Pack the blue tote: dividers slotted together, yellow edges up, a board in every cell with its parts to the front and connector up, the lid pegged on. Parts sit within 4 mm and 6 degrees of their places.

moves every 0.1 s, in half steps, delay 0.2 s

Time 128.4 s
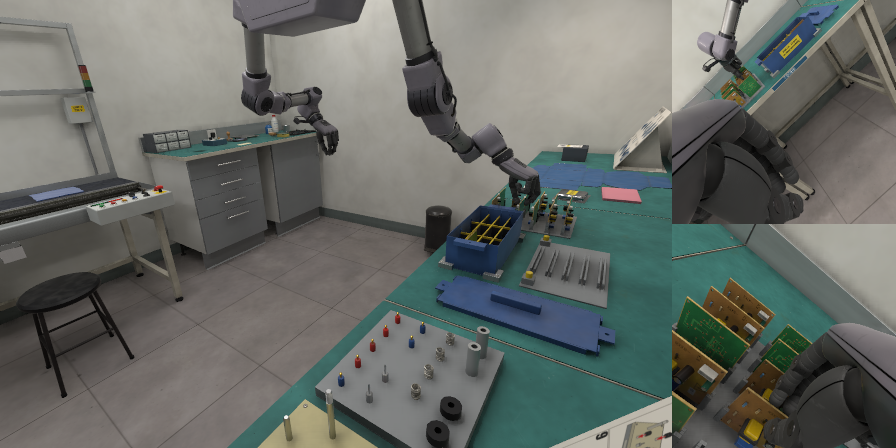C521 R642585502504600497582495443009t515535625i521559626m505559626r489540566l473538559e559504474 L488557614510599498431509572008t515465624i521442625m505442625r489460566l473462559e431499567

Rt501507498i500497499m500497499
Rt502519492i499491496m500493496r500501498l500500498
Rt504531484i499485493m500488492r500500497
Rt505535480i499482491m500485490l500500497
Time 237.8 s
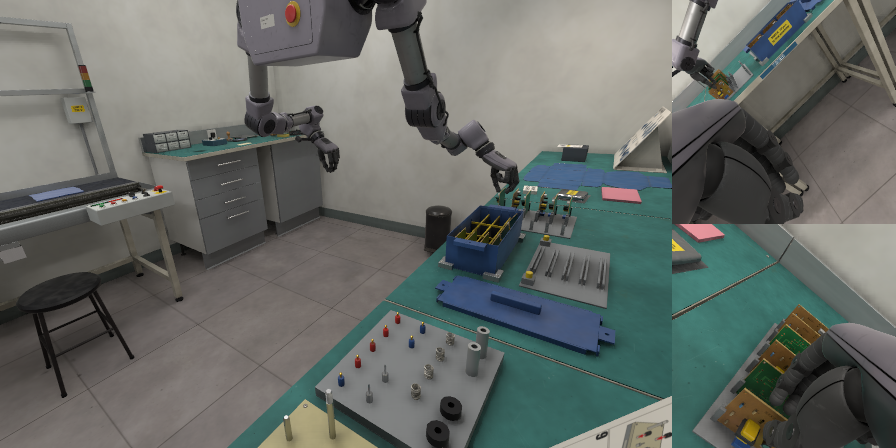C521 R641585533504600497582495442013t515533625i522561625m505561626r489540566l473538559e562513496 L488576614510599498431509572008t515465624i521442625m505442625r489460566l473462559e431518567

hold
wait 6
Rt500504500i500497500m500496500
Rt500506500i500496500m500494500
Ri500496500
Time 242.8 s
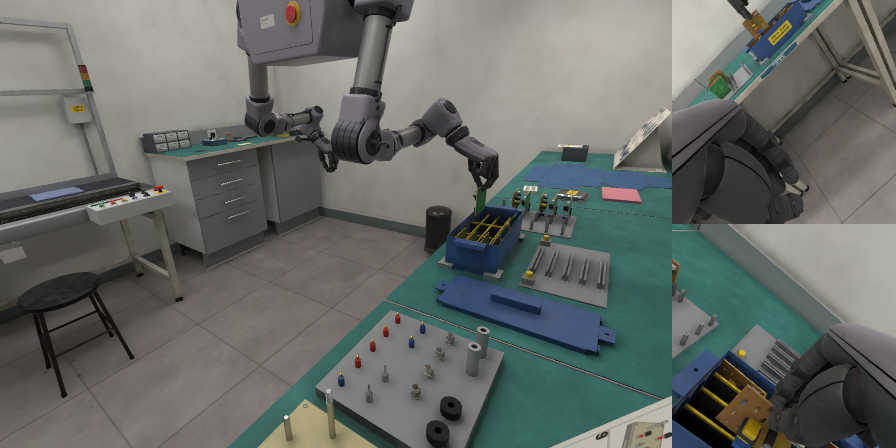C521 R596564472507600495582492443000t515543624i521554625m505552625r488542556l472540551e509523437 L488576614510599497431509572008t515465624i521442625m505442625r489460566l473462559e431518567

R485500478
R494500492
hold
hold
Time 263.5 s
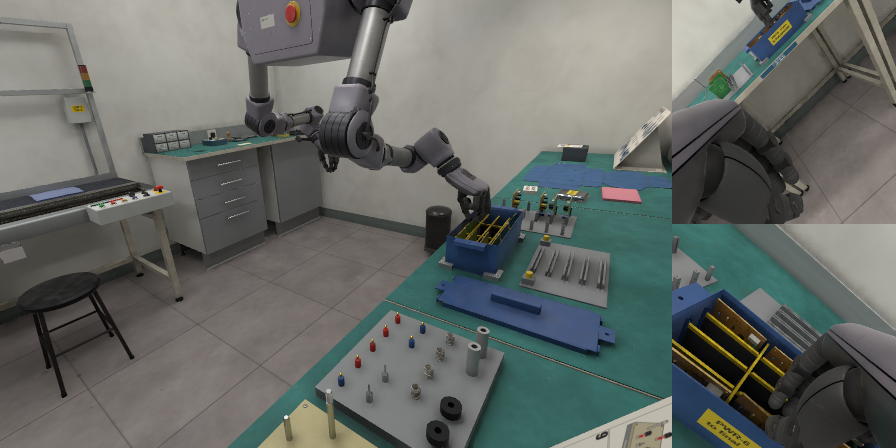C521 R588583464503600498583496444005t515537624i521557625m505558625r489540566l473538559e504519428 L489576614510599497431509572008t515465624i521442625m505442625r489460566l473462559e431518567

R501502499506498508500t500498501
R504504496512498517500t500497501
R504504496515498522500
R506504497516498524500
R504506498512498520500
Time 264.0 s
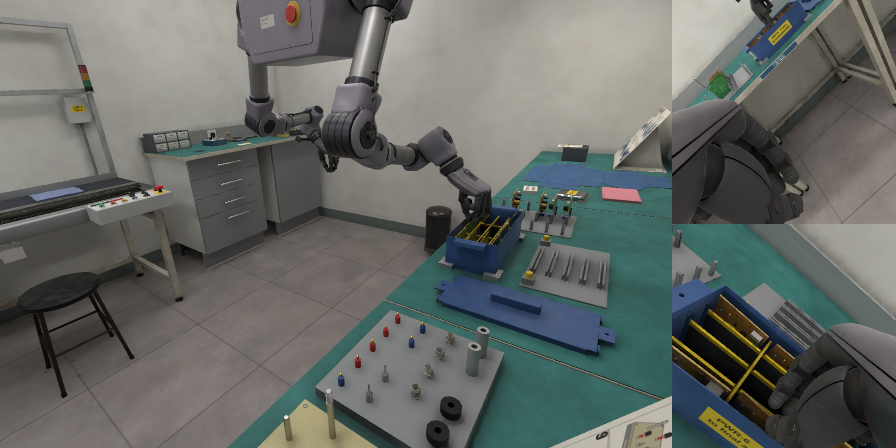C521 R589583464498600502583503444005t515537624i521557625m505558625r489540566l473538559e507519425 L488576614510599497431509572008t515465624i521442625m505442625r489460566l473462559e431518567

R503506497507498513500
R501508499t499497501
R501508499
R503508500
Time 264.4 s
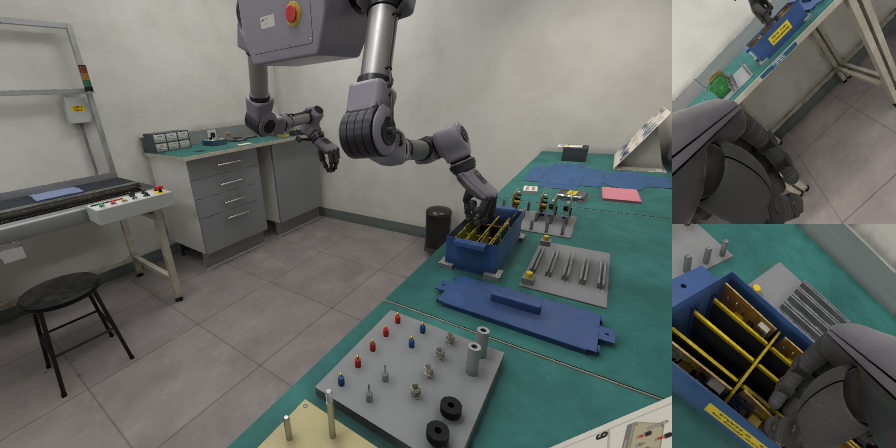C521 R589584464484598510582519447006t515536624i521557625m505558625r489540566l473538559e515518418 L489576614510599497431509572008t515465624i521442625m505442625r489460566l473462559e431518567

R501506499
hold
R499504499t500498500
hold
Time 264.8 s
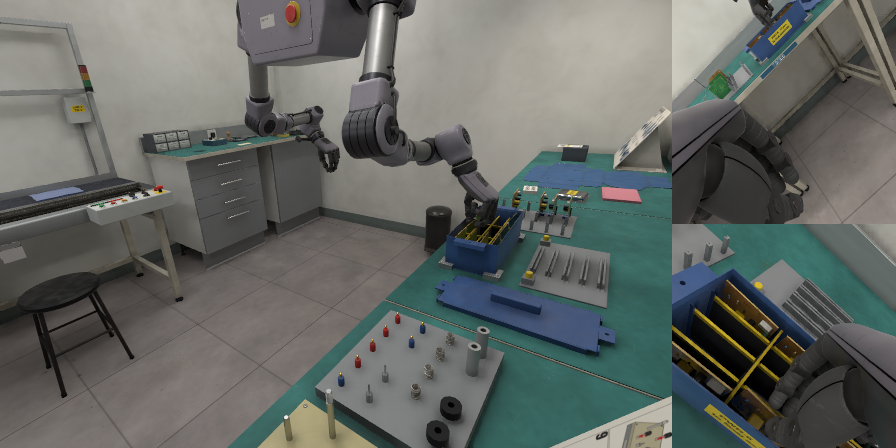C521 R590585463484598511582519447007t514535625i521557625m505558625r489540566l473538559e516518418 L489576614510599497431509572008t515465624i521442625m505442625r489460566l473462559e431518567

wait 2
Rt501501500i500499500m500499500
Rt500505500i500496500m500495500
hold
Rt500505500i500495500m500495500
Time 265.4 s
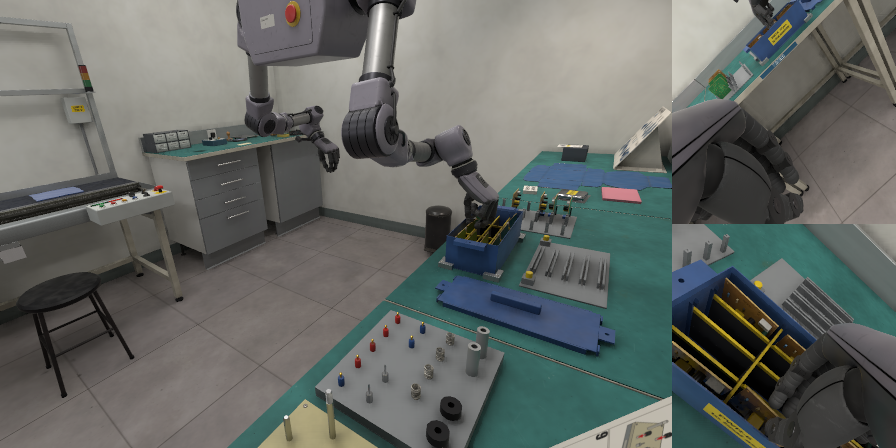C521 R589586463484598511582519447007t515535624i521557625m505558625r489540566l473538559e516518418 L488576614510599497431509572008t515465624i521442625m505442625r489460566l473462559e431518567

Rt500501500i500499500m500499500
Rt502514495i499494497m500495497r500500498l500500499
Rt504527487i499488494m500489493r500500497l500500497
Rt505535481i499483491m500485490
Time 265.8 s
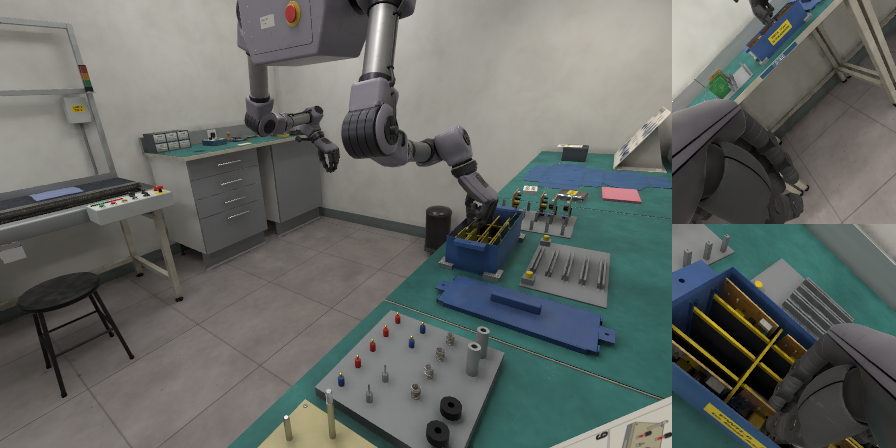C521 R589586463484598511582519447000t515538625i521554626m505553626r489540566l473538559e516518418 L488576614510599498431509572008t515465624i521442625m505442625r489460566l473462559e431518567

Rt505532482m500485491r500500497
Ri499482492r500500497l500500498
R499496501t505531483l500500498
R499494501r500500497l500500498
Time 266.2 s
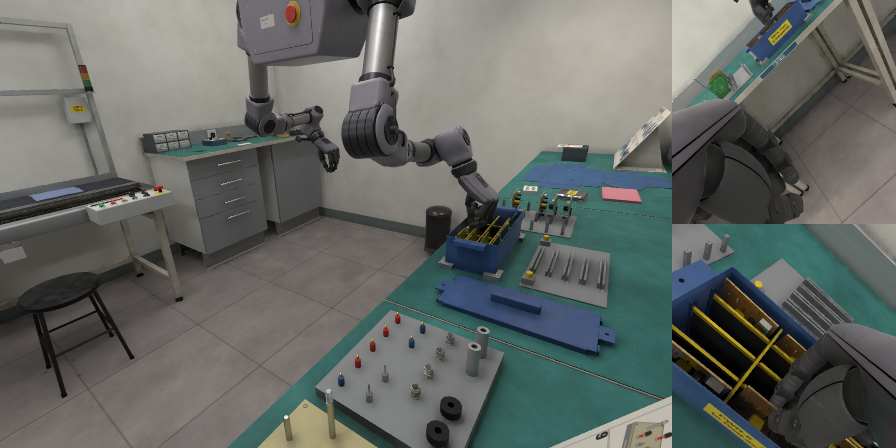C521 R589586463484598511582519447000t515542623i521553625m505552624r489540563l473538556e516518418 L488576614510599497431509572008t515465624i521442625m505442625r489460566l473462559e431518567

R499494501l500501498
R496498502
R497502503r500501497l500501498
R497504503
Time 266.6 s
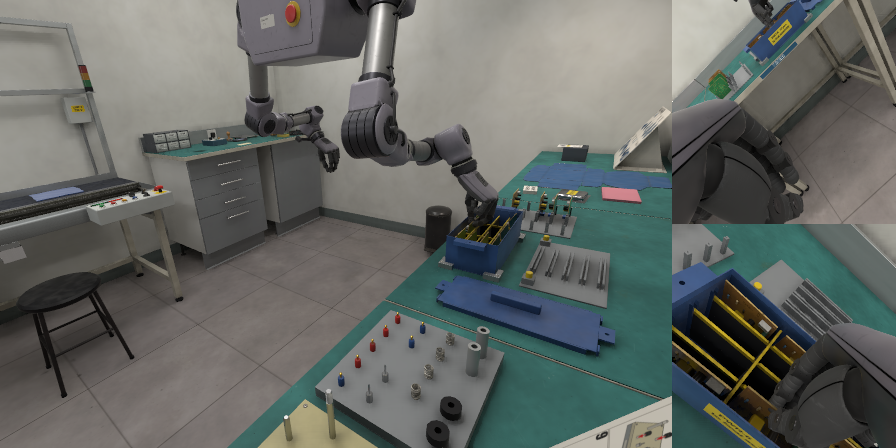C521 R589585463484598510582519447000t515542623i521553625m505552624r489540559l473538554e516518418 L488576614510599497431509572008t515465624i521442625m505442625r489460566l473462559e431518567

R499506504
Rr500501499l500501498
hold
hold
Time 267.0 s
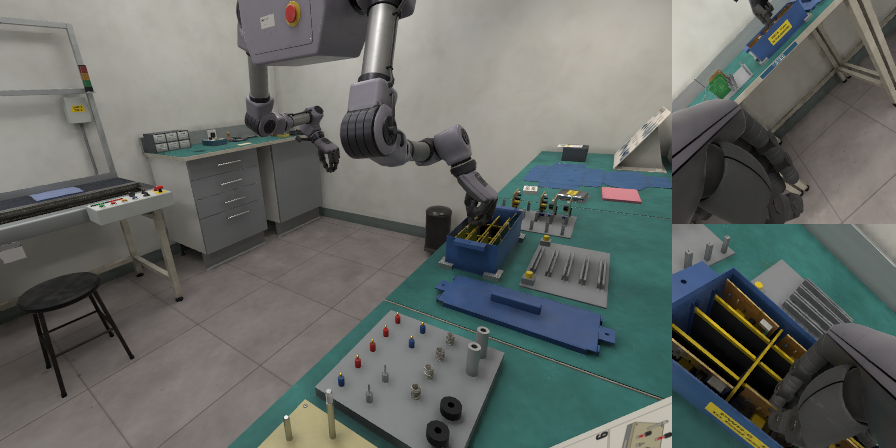C521 R589585464484598510582519447000t515542623i521553625m505552624r488541557l472539552e515518418 L489576614510599497431509572008t515465624i521442625m505442625r489460566l473462559e431518567

R499502501
R499504501
R499504501
R497504500
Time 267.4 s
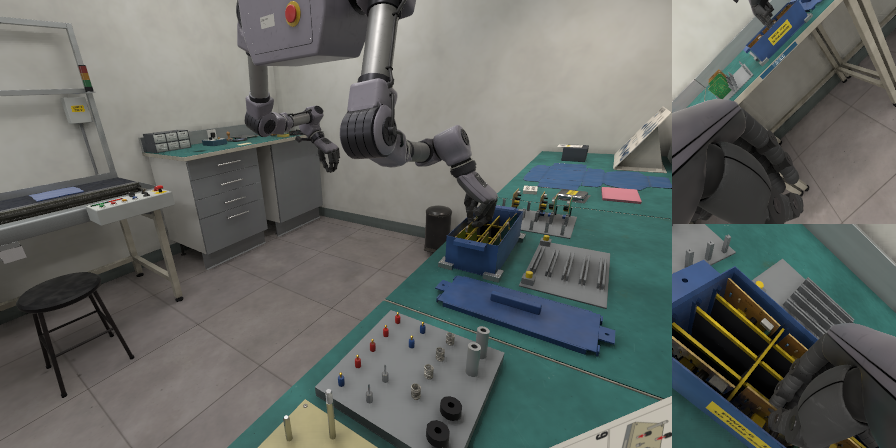C521 R589586464484598510582519447000t515542623i521553625m505552624r488542556l472540551e515519419 L489576614510599497431509572008t515465624i521442625m505442625r489460566l473462559e431518567

hold
R499504501
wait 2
Rt502517493i499491496m500492496
Rt500501500i500499500m500499500
Rt500499500i500501500m500501500
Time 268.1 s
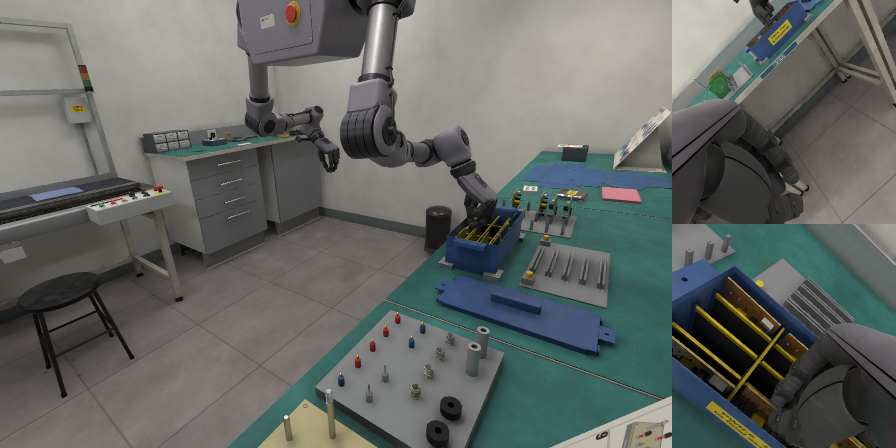C521 R589586464484598510582519447000t515542623i521553625m505552624r488542556l472540551e515519419 L489576614510599497431509572008t515465624i521442625m505442625r489460566l473462559e431518567

hold
Rt500500499i500501500m500501500
Ri500501500m500501500
hold
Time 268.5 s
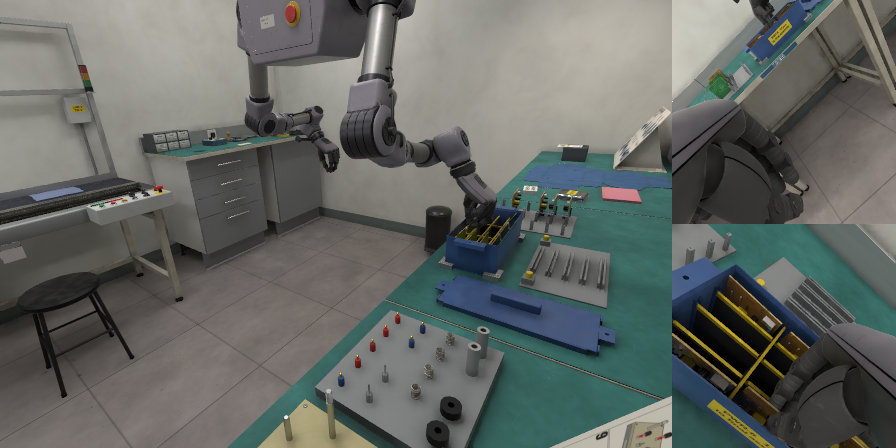C521 R589587464484598511582519447000t514539624i521555625m505553624r488542556l472540551e515519419 L488576614510599497431509572008t515465624i521442625m505442625r489460566l473462559e431518567

R501500499
hold
hold
hold
R500498500
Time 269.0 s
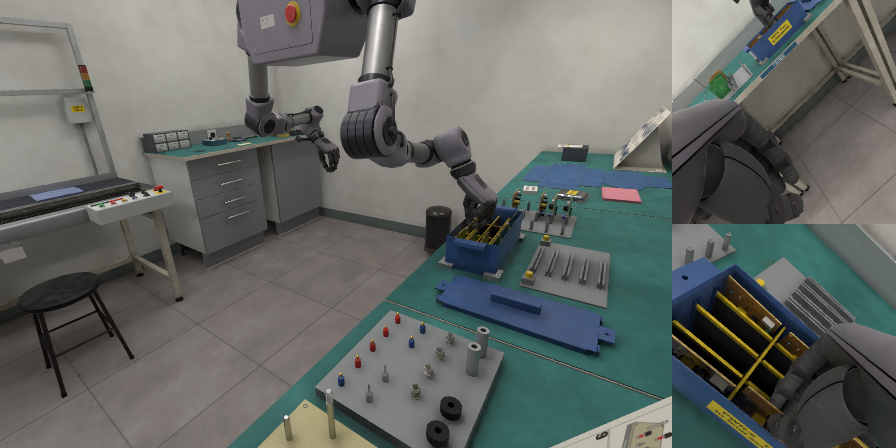C521 R589587464484598511582519447001t514539624i521556625m505554625r488542556l472540551e515519418 L488576614510599498431509572008t515465624i521442625m505442625r489460566l473462559e431518567

R500496500t501501500
R500494500
R500492500
R500492500
R500492500t500501500
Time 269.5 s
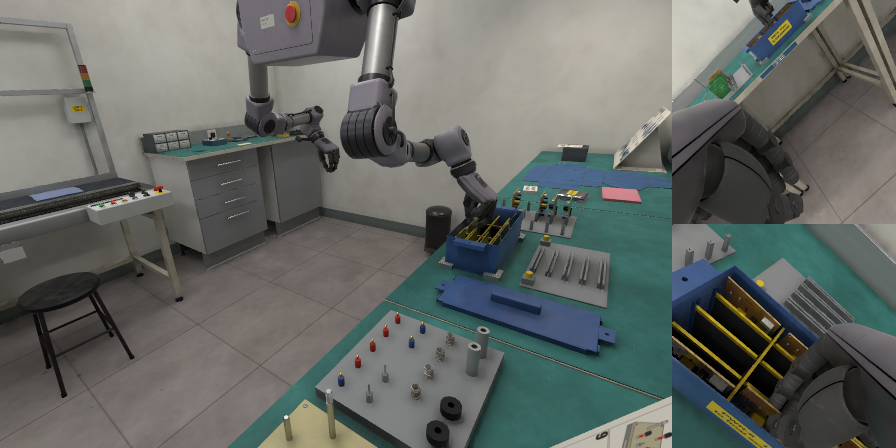C521 R589586464484598511582519447001t515539624i521556625m505554625r488542556l472540551e515518418 L488576614510599498431509572008t515465624i521442625m505442625r489460566l473462559e431518567

R499490499
R499486501
R502482504r500500501l500500501
R507482510t500498500m500501500r500499505l500499504
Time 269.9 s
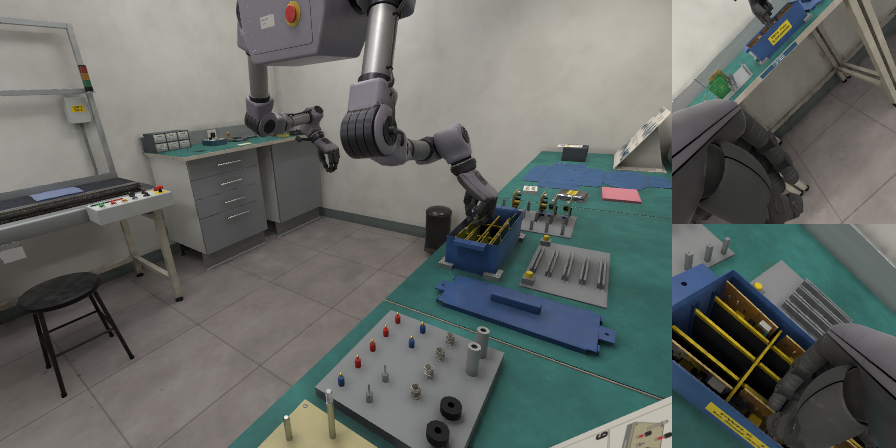C521 R589584464484598511582519447000t515540624i521556625m505554625r488542556l472540551e515518418 L488576614510599498431509572008t515465624i521442625m505442625r489460566l473462559e431518567

R522488526i500501500m500502501l500499505
R534494546r500499505
R541500556t500498501r500499505l500499504
R542502557r500499505l500499504
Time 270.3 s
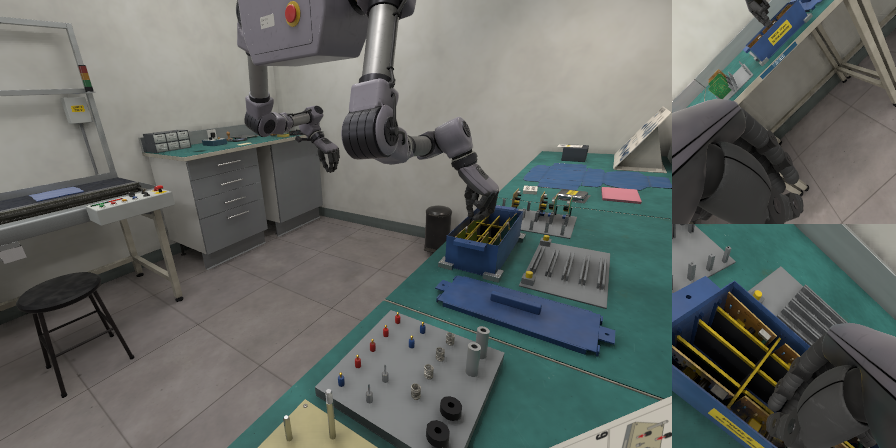C521 R591581466484598511582519447002t515539624i521556625m505555625r488541560l473539554e517519420 L488576614510599497431509572008t515465624i521442625m505442625r489460566l473462559e431518567

R541504553l500499503
R536504549l500499502
R522506529
R509508511
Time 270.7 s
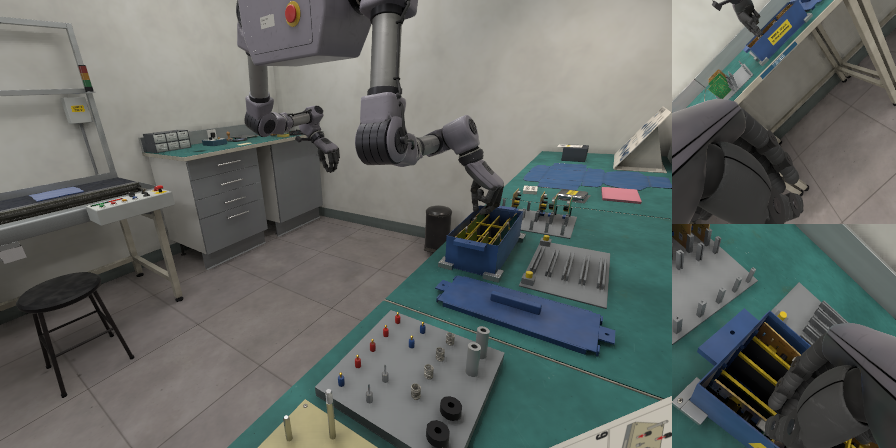C521 R599581477484598511582519447005t515537625i521557625m505556625r489540566l473538559e524525432 L488576614510599498431509572008t515465624i521442625m505442625r489460566l473462559e431518567

hold
hold
hold
hold
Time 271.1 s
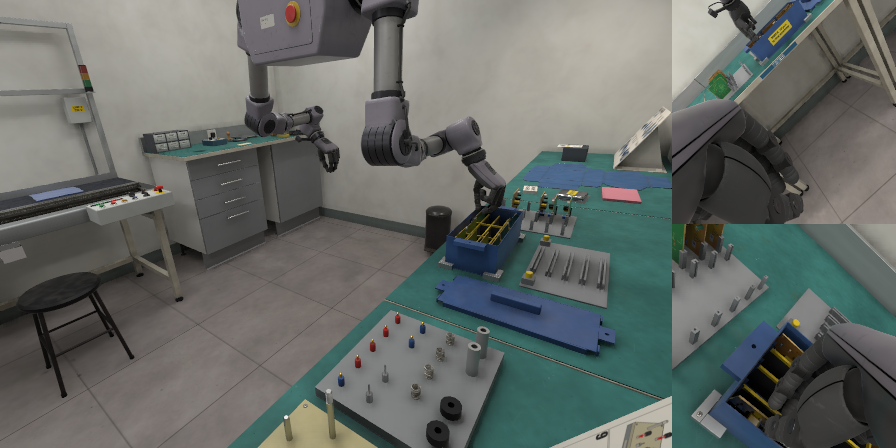C521 R602582481484598510582519447005t515537625i521557625m505556625r489540566l473537559e526527436 L488576614510599498431509572008t515465624i521442625m505442625r489460566l473462559e431518567

R499502501
R499504501
R500506500
R500506500
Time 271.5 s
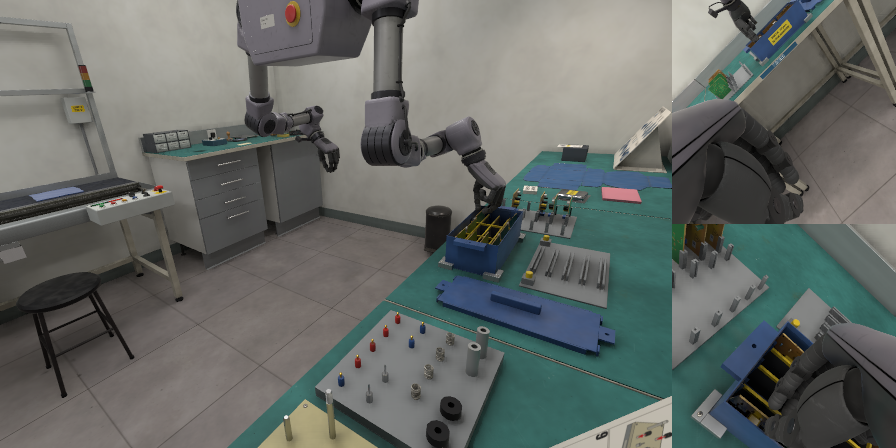C521 R602583481484598511582519447005t515537625i521557625m505556625r489540566l473537559e526527436 L488576614510599497431509572008t515465624i521442625m505442625r489460566l473462559e431518567

R499506499
R500506500
R501506499
R501504499
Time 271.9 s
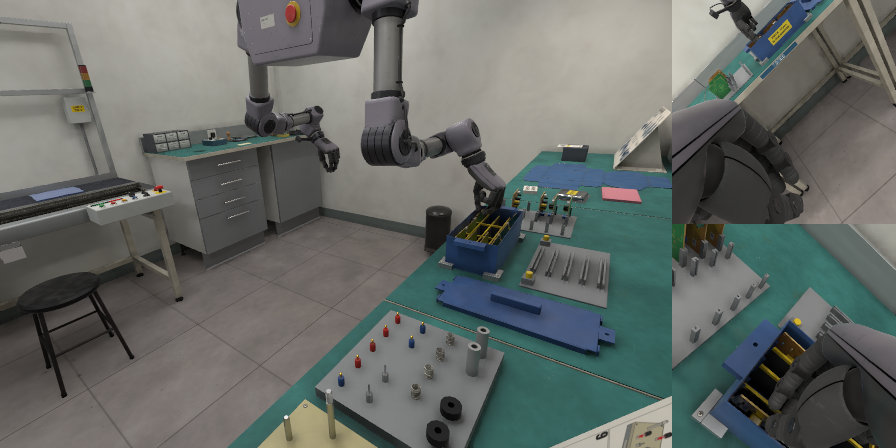C521 R602584481484598511582519447003t515538624i521557625m505556625r489540566l473537559e526527436 L489576614510599498431509572008t515465624i521442625m505442625r489460566l473462559e431518567

R501504499t500498500
R501504499
R501506499
R501504499
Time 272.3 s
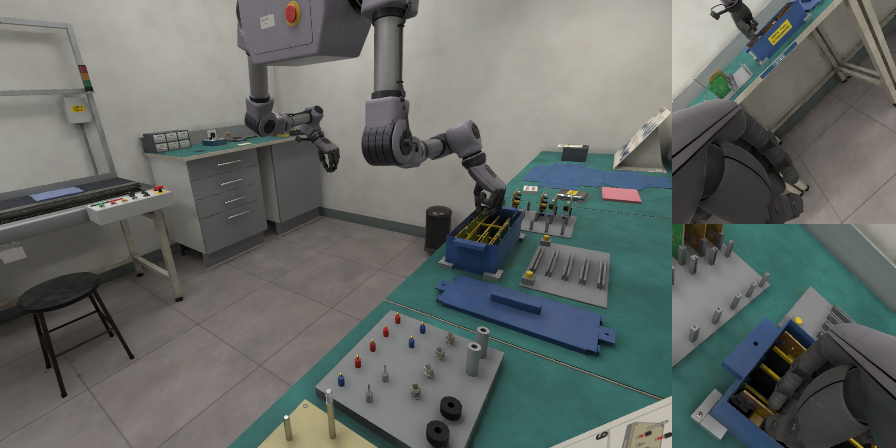C521 R602585481484598511582519447004t515537624i521557625m505556625r489540566l473537559e527526436 L488576614510599497431509572008t515465624i521442625m505442625r489460566l473462559e431518567

R501504499
Rt499499500
R501502501
hold
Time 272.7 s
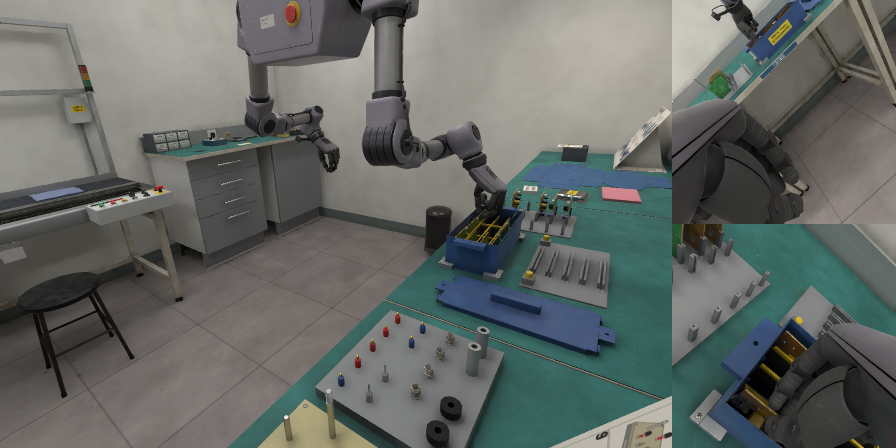C521 R603585481484598511582519447005t515537624i521557625m505556625r489540566l473537559e527526436 L488576614510599498431509572008t515465624i521442625m505442625r489460566l473462559e431518567

Rt500501500
hold
Ri500498500m500498500
Rt501504500i500495500m500495500
Rm500495500
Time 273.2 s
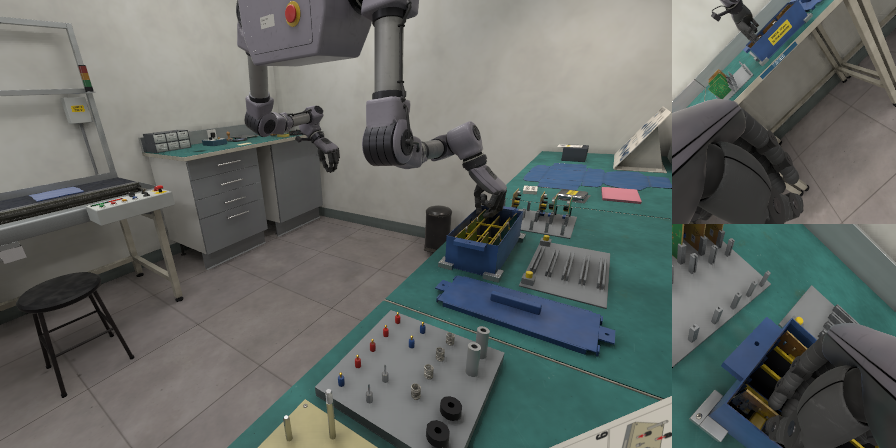C521 R603586481484598511582519447005t514537624i521557625m505556625r489540566l473537559e527527436 L488576614510599498431509572008t515465624i521442625m505442625r489460566l473462559e431518567

Rt500504500i500495500m500496500
Rt501507498i500497499m500497498
Rt502521491i499490495m500491494r500500497l500500498
Rt505533483i499484492m500486491
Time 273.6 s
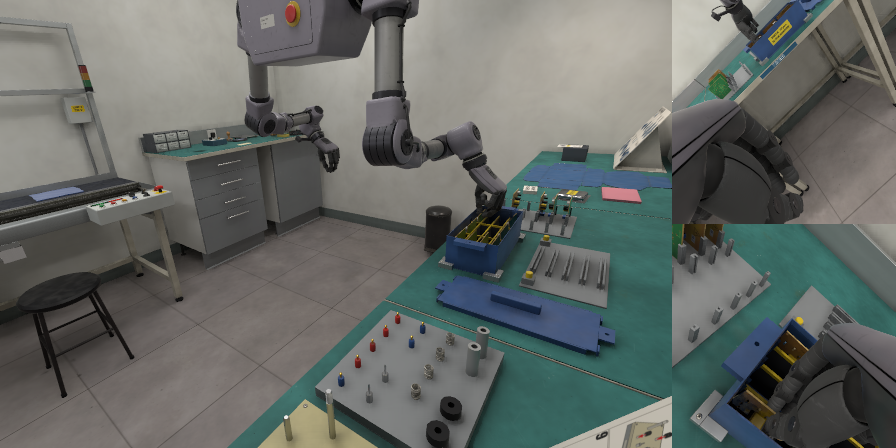C521 R603586481484598511582519447000t515538625i521553626m505552626r489540566l473537559e527527436 L488576614510599498431509572008t515465624i521442625m505442625r489460566l473462559e431518567

Rt505533481i499483491m500485490r500500497l500500497
Rt505533482i498481491m500484490r500500497
Rt505532483r500500497l500500498
Rm500484491l500500498
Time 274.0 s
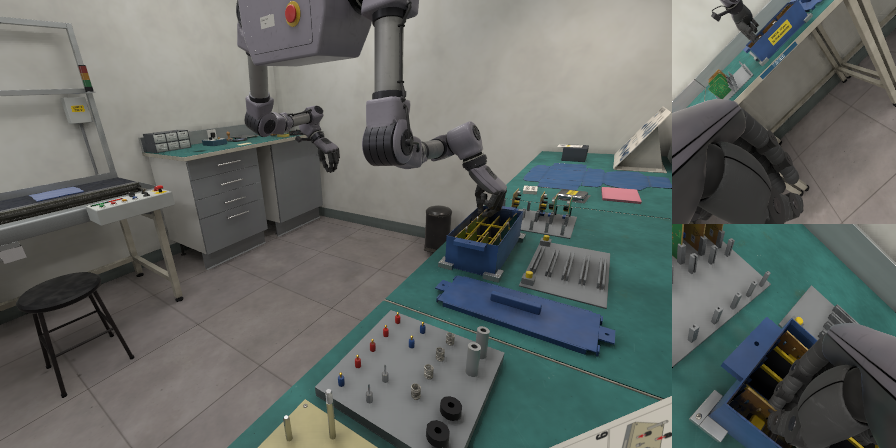C521 R603586481484598511582519447000t515542623i521553625m505551625r489540563l473537557e527527436 L488576614510599497431509572008t515465624i521442625m505442625r489460566l473462559e431518567

Rr500500497l500500498
hold
Rr500501497l500501498
R497498500
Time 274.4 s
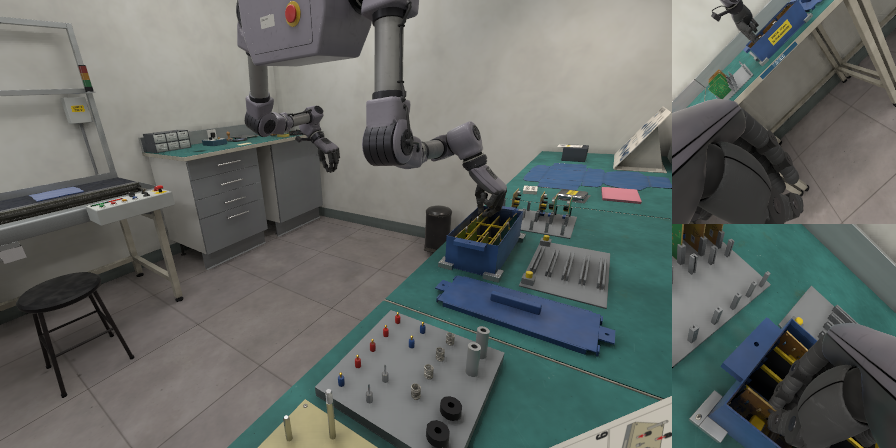C521 R603586481484598510582519447000t515541624i521553625m505551625r489540560l473537555e527527436 L488576614510599497431509572008t515465624i521442625m505442625r489460566l473462559e431518567

R497496500
R496496502r500501499l500501498
hold
R497502503
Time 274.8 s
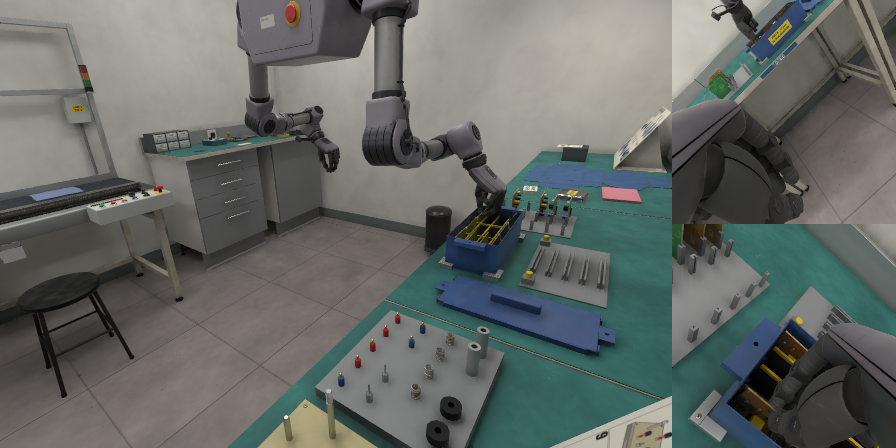C521 R603585481484598510582519447000t515541624i521553625m505551625r488541557l473538553e527526436 L488576614510599497431509572008t515465624i521442625m505442625r489460566l473462559e431518567

R499504501r500501499l500501499
R499506501
R499508501
hold
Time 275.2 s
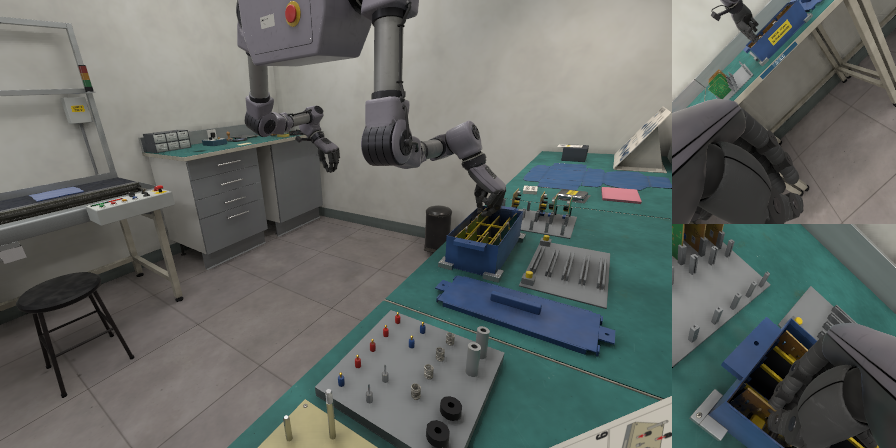C521 R603585481484598510582519447000t515541624i521553625m505551625r488542556l472539551e526527436 L489576614510599497431509572008t515465624i521442625m505442625r489460566l473462559e431518567

R497506503
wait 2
Rt504525488i499486494m500488494
Rt501509497i500495498m500496498
Rt500499500i500501500m500501500
hold
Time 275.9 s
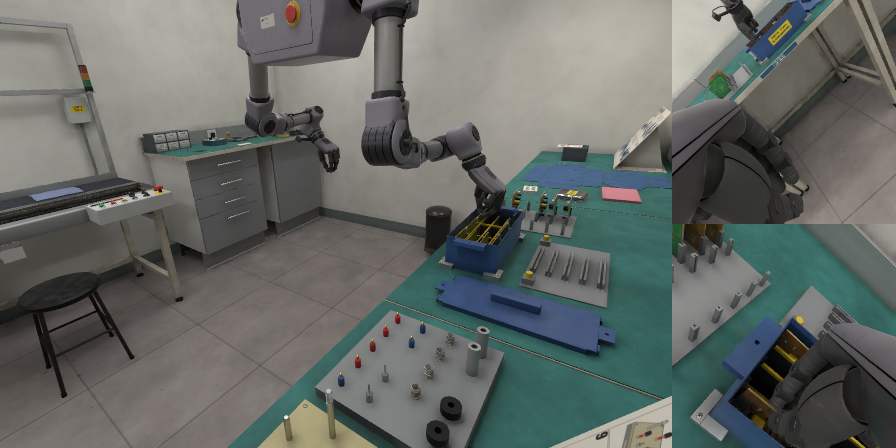C521 R603586481484598510582519447000t515541624i521552625m505551625r488543556l472540551e526527437 L489576614510599497431509572008t515465624i521442625m505442625r489460566l473462559e431518567

Ri500501500m500501500
Rt500500499i500501500m500501500
R500500500t500499500i500501500m500501500
Ri500501500m500501500
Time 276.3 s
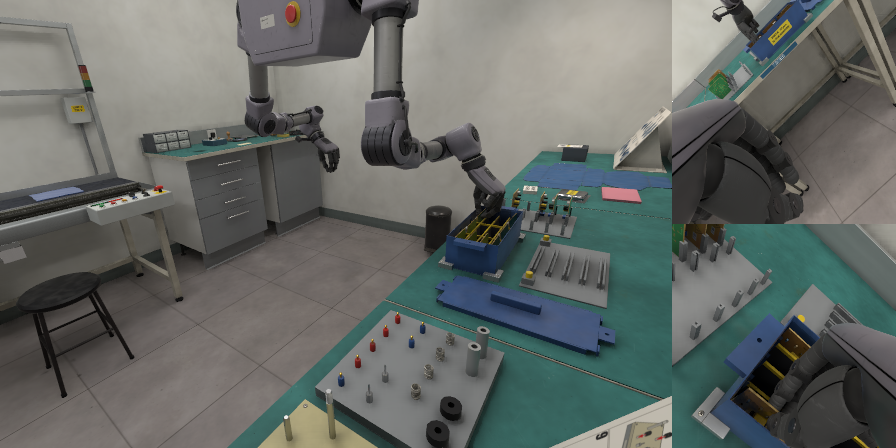C521 R602586481484598511582519447000t514539624i521554625m505553625r488543556l472540551e526527437 L489576614510599497431509572008t515465624i521442625m505442625r489460566l473462559e431518567

Rt500498500
Ri500501499
R501498499
hold
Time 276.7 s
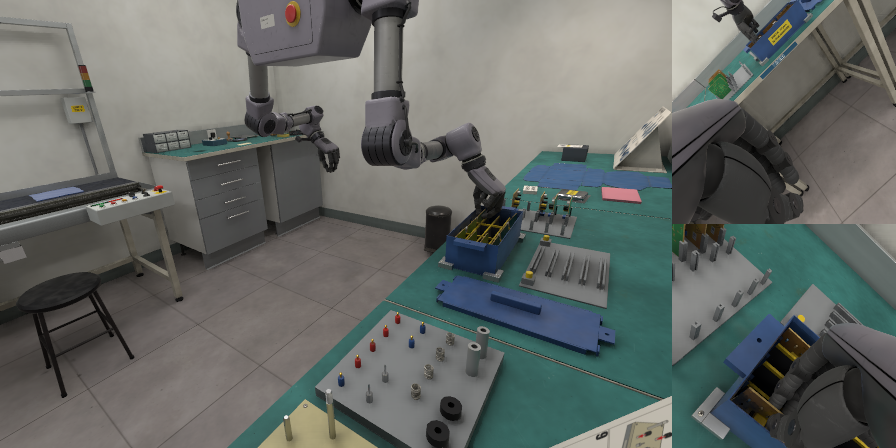C521 R602586481484598511582519447001t515539623i521556625m505554625r488543556l472540551e526527437 L488576614510599497431509572008t515465624i521442625m505442625r489460566l473462559e431518567

Ri500500501
Ri500500501m500501500r500500501l500500501
hold
Rt500500501
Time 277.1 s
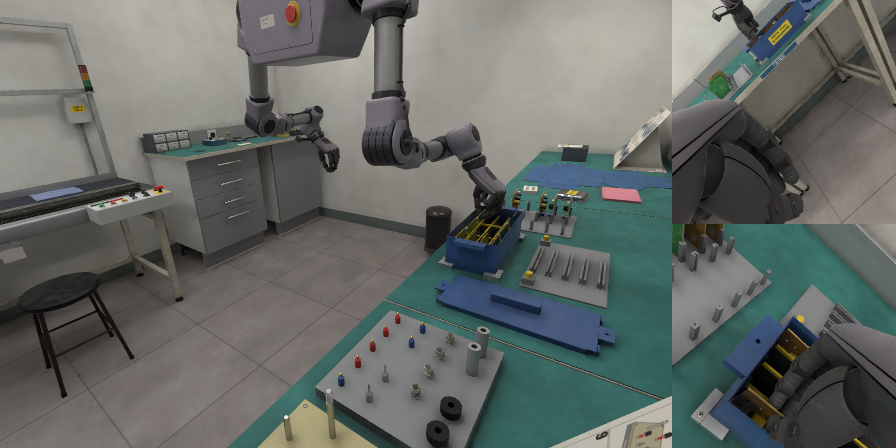C521 R603586481484598511582519447003t515538623i521557625m505554625r488543556l472540551e527527436 L488576614510599498431509572008t515465624i521442625m505442625r489460566l473462559e431518567

hold
R500498500
R500494500
R499492501
R499492501
R497492500
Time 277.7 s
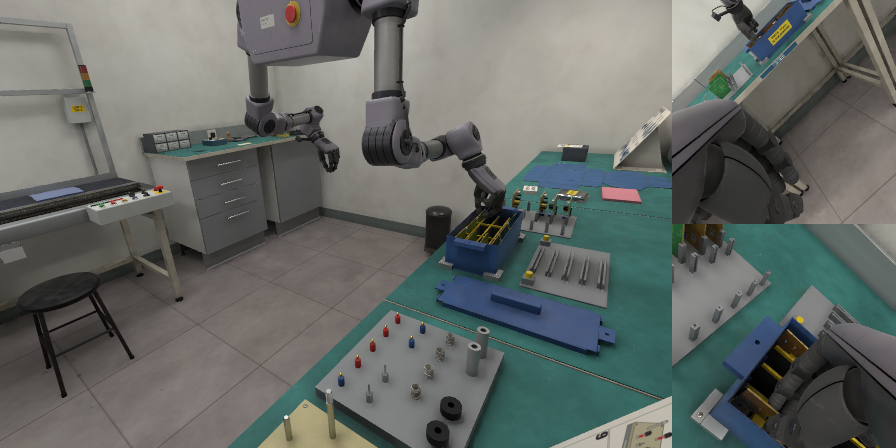C521 R603585481484598511582519447003t514538624i521556626m505555625r488543557l472540552e527527436 L488576614510599497431509572008t515465624i521442625m505442625r489460566l473462559e431518567

R499486499
R499480499r500499501l500499501
R500472500m500501500r500498505l500499504
R504466501t500499500i500501500m500502500r500498506l501498505
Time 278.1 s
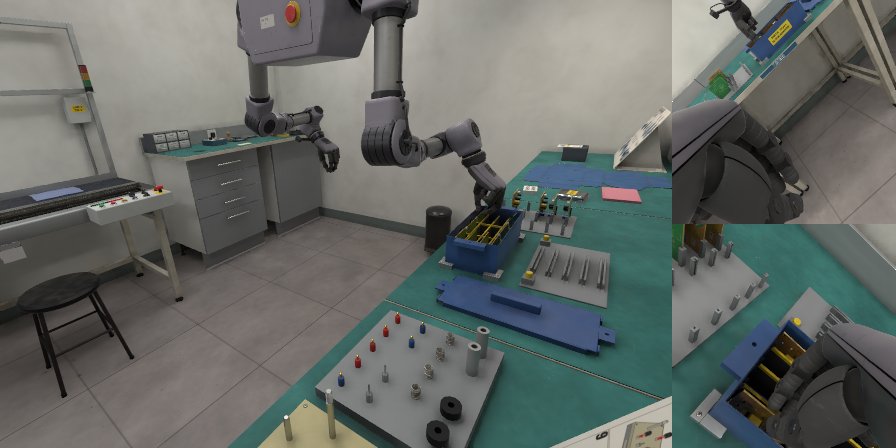C521 R602583481484598511582519447003t515538624i521556626m505555625r488543557l472540552e526526436 L488576614510599497431509572008t515465624i521442625m505442625r489460566l473462559e431518567

R524466509497500497500r500498506l500498505
R547470517496502496500t500498500m500502500r500499505l500499504
R567472528496502493500i500501500
R579474534494502492500i500502500m500501500l500500502
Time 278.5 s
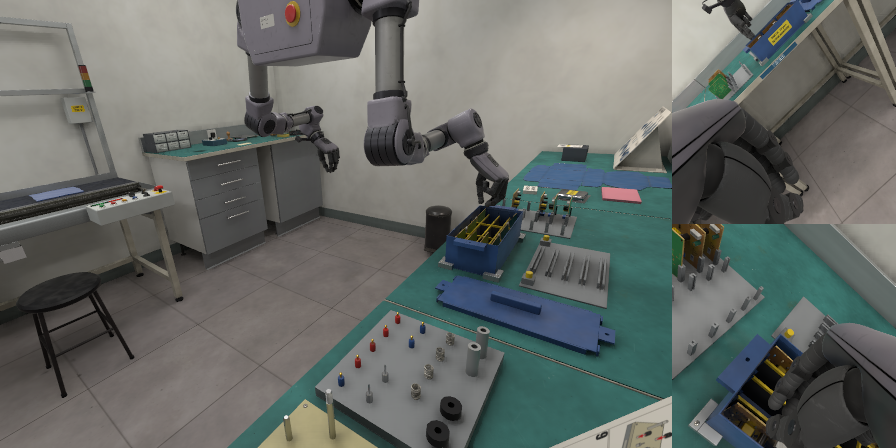C521 R605577482485598510583518446005t514537624i521557625m505557625r489540563l473538557e528527436 L488576614510599497431509572008t515465624i521442625m505442625r489460566l473462559e431518567

R583476535493502490500t501499500m500501500
R584474536493502490500t501498500i500502500m500502500
R583474535494500489500
R584474536494500489500i500501500
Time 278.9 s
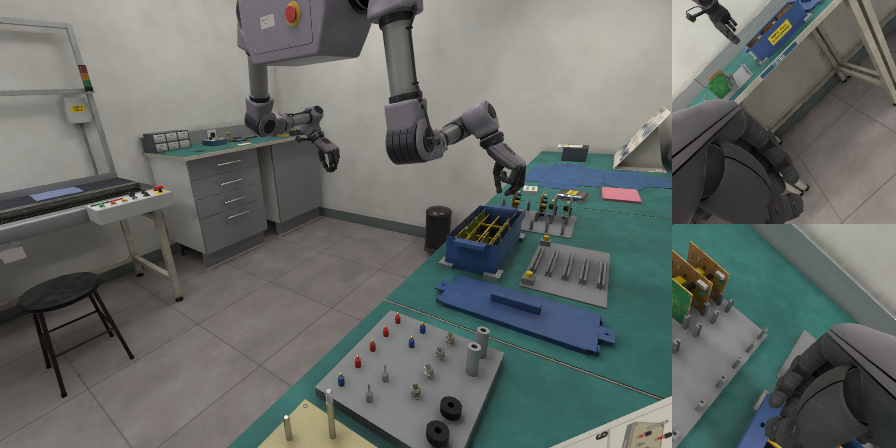C521 R621571488491599506582511444008t515536624i521559625m505558625r489540565l473537559e541528445 L488576614510599498431509572008t515465624i521442625m505442625r489460566l473462559e431518567

R586472535493502487500t500499500i500501500
R583472535493502490500t500499500i500501500m500501500
R577474532493502490500i500501500
R570476528496502490500
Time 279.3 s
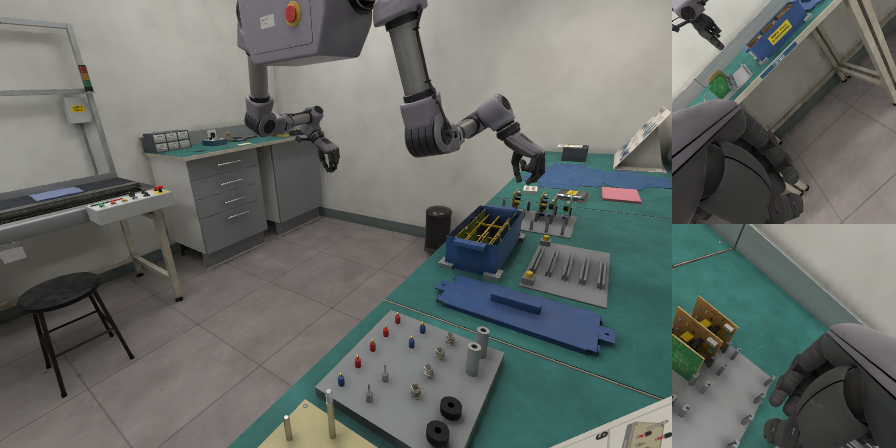C521 R639566495498600501582502443011t515534624i522560625m505560625r489540565l473537560e554526456 L489576614510599498431509572008t515465624i521442625m505442625r489460566l473462559e431518567

R556482523497502492500
R534490513497500494500
R516496507
hold
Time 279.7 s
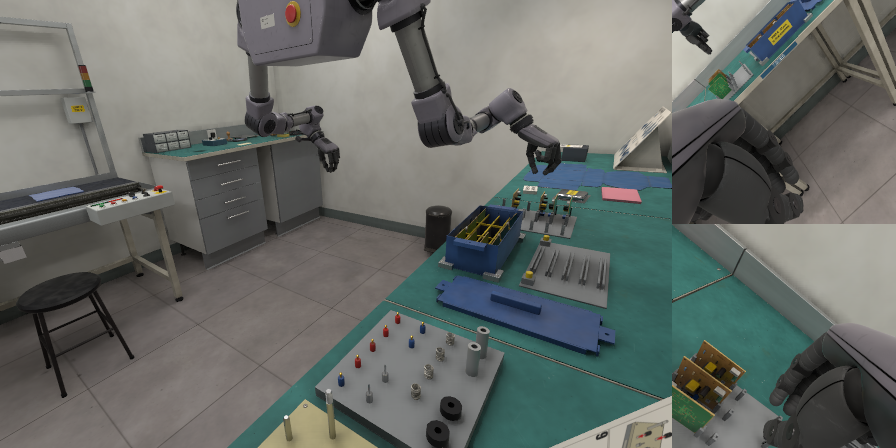C521 R652562501503600498582496442012t515533624i522561625m505561625r489540565l473537560e564522466 L489576614510599498431509572008t515465624i521442625m505442625r489460566l473462559e431518567

R500500500
hold
R500502500
R500510500e500510500 L500510500e500510500
R500526500e500526500 L500526500e500526500
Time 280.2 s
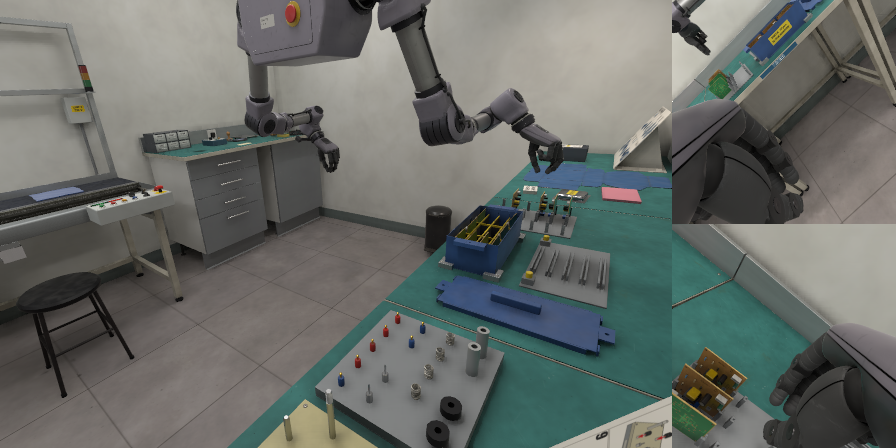C521 R653561501504600497582495443012t515533624i522561625m505561625r489540565l473537560e566522468 L488576614510599497431509572008t515465624i521442625m505442625r489460566l473462559e431518567

R500542500e500540500 L500542500e501540499
R500550500e500544500 L500550500e503546500
R500546500e500544500 L500546500e501544499
R500536500e501544499 L500536500e497542500
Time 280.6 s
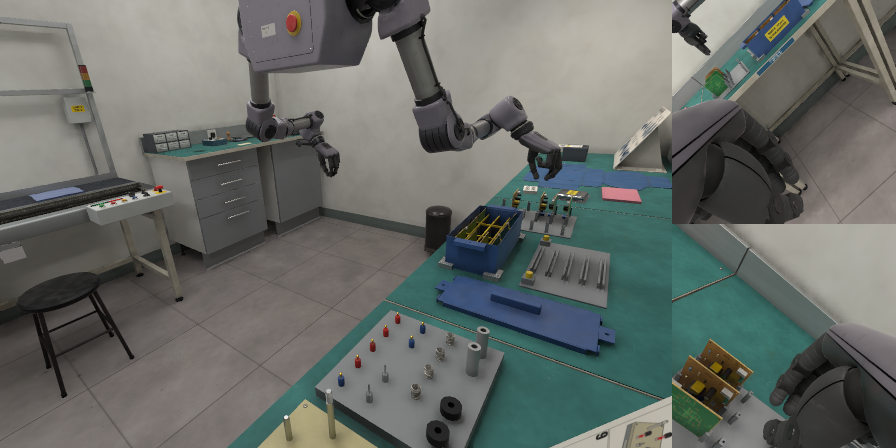C521 R654568501504600497582495443012t515533624i522561625m505561625r489540565l473537560e565526468 L488582614510599497431509572008t515465624i521442625m505442625r489460566l473462559e431523567

R500518500 L500518500
R500506500
hold
hold
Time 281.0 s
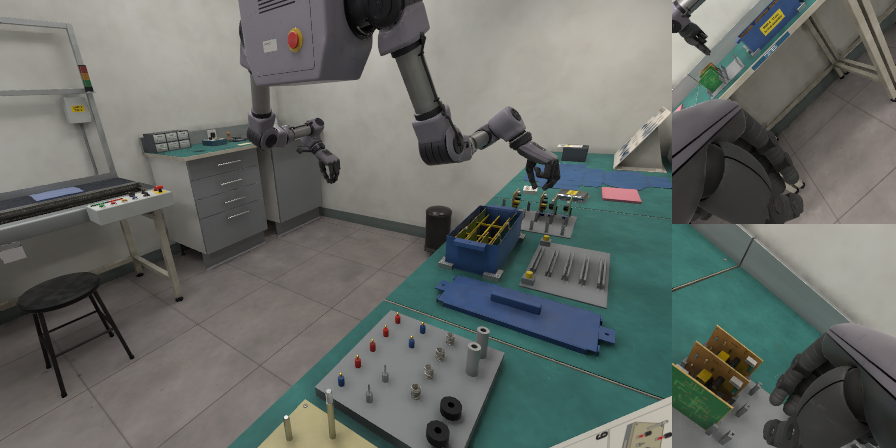C521 R653574501504600497582495443012t515533624i522561625m505561625r489540565l473537560e565534467 L488588614510599497431509572008t515465624i521442625m505442625r489460566l473462559e431531567

hold
R509502503
R521502509
R540502516
R553504523
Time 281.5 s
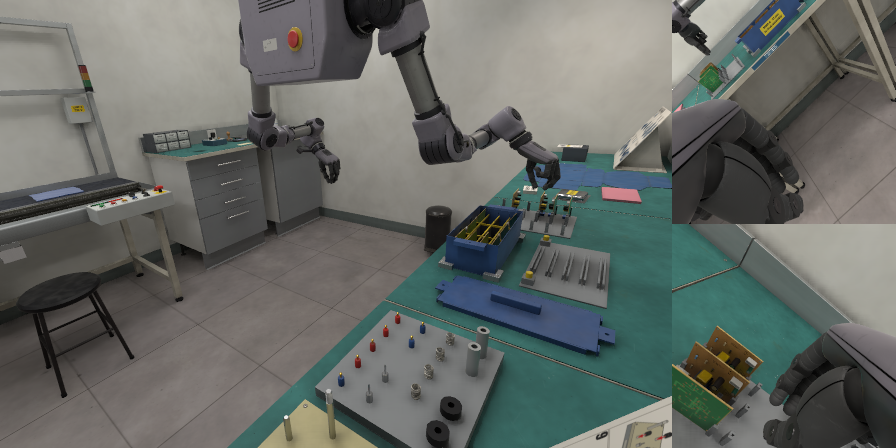C521 R654574501504600497582495443012t515533624i522561625m505561625r489540565l473537560e566534468 L488588614510599497431509572008t515465624i521442625m505442625r489460566l473462559e431530567

R561504526
R561504526
R556508523
R540514516
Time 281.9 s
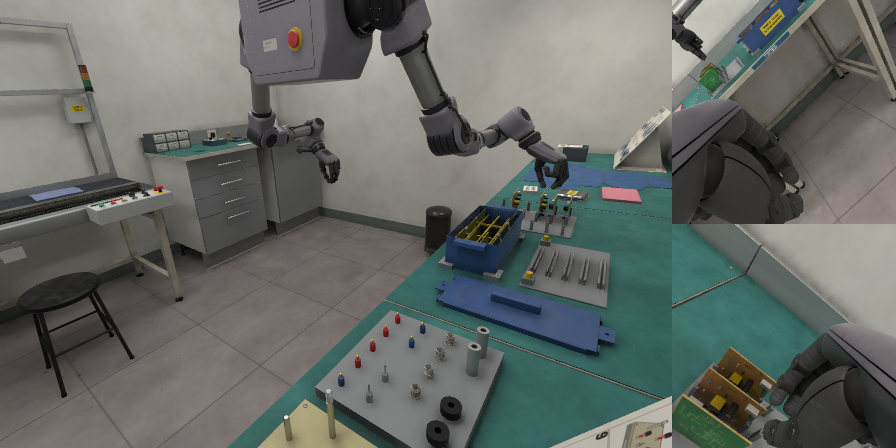C521 R664575505504600497582495443012t515533624i522561625m505561625r489540565l473537560e573529475 L488588614510599498431509572008t515465624i521442625m505442625r489460566l473462559e431530567

R521520509
R507524504
R500522500
R500514500
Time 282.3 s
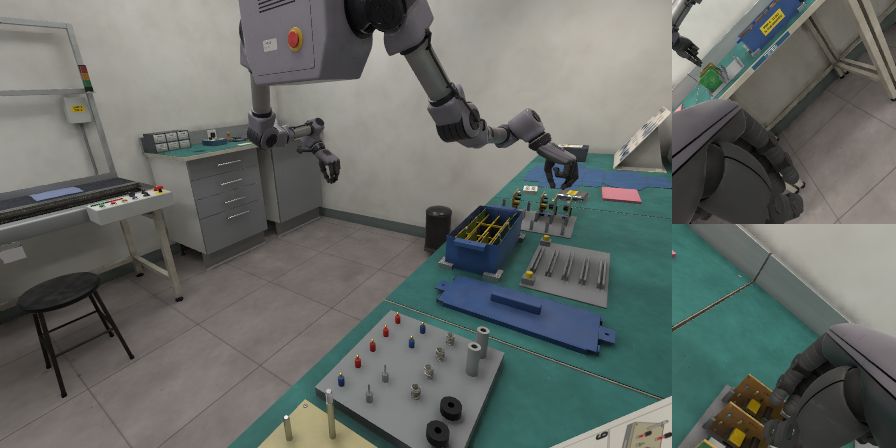C521 R673577509504600497582495443013t515533624i522561625m505561625r489540565l473537560e580522482 L489588614510599498431509572008t515465624i521442625m505442625r489460566l473462559e431530567

R500506500
hold
hold
R500504500
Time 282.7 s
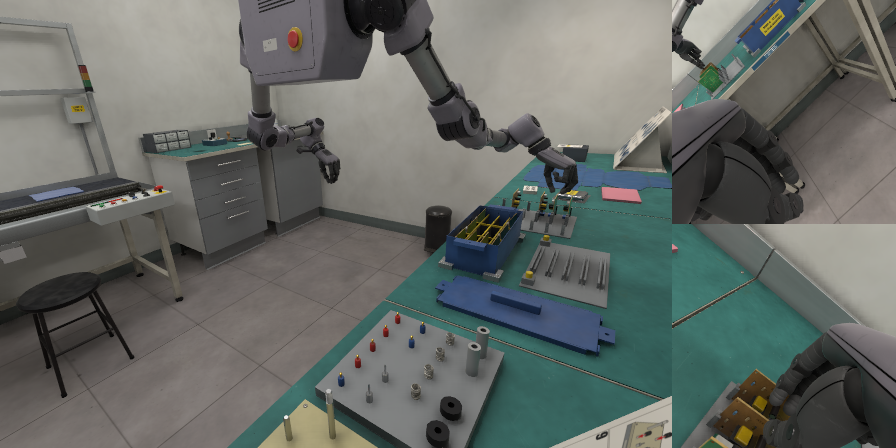C521 R673580509504600497582495443013t515533624i522561625m505561625r489540565l473537560e581521483 L488588614510599498431509572008t515465624i521442625m505442625r489460566l473462559e431530567

R500508500
R500514500
R499518499
R499518499
